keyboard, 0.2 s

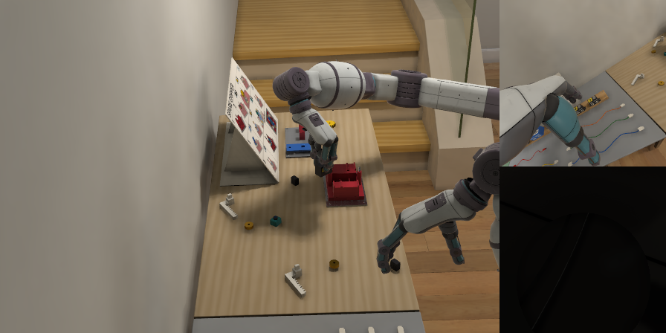R 138 1101 1688, -2 100 -1, 57 0 -82, 8, tips 22 37 153, 24 76 155, 9 55 79. L 278 908 1030, 0 100 0, 100 0 -2, 119, tips 21 14 152, 30 -130 154, 6 -130 154. Base. Camera 1257, -4 54 84, 100 7 0

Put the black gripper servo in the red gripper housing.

R> d21 f8 w17 q14 x8
